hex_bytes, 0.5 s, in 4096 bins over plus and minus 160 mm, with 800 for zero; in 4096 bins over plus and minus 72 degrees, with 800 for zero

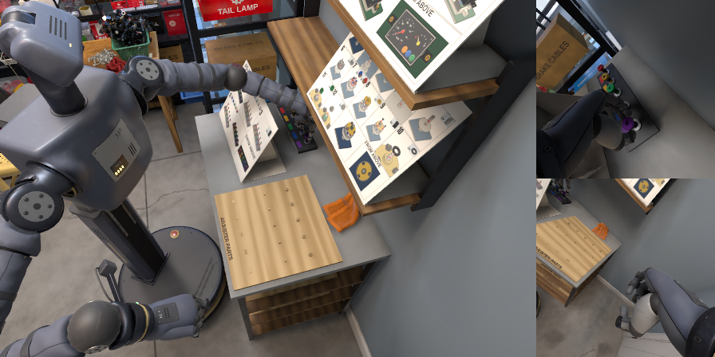R -177 730 164, 0 100 1, 93 0 38, 11, tips 17 28 107, 17 66 108, 6 43 74, -10 40 66, -21 39 60. L 161 1015 959, 3 99 -13, 22 -14 -97, 28, tips 15 -25 124, 24 -68 126, 6 -68 125, -10 -40 66, -22 -39 60. Base. Camera 1082, -1 81 58, 100 1 0

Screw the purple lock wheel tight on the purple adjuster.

800800800800800800E0F8008008008008008008008008008008008008008008008098048047FD748D22F3381376D7D67F58467E67FF83B7E38018017D98078067DC800800800
